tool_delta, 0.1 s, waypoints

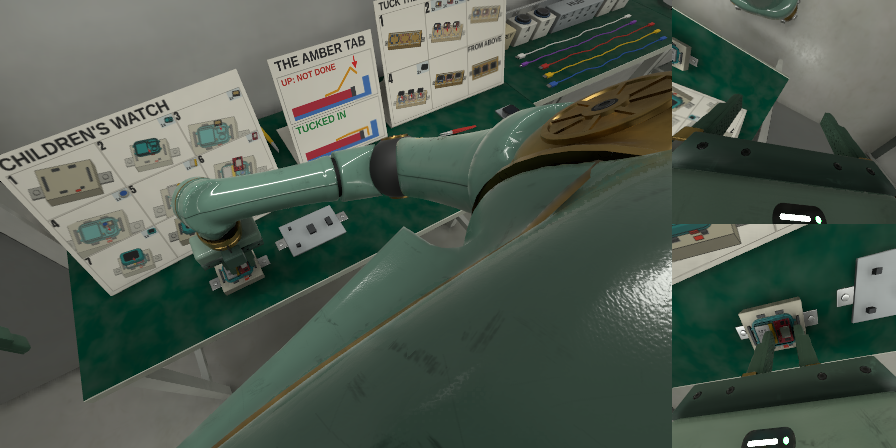R -190 589 263, 0 100 0, 88 0 48, 28. L -418 391 29, 0 100 0, -70 0 -72, 110. Base. Camera 629, 0 86 52, 100 0 0

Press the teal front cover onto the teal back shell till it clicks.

R499500492499500500500 L500500500 B500501500
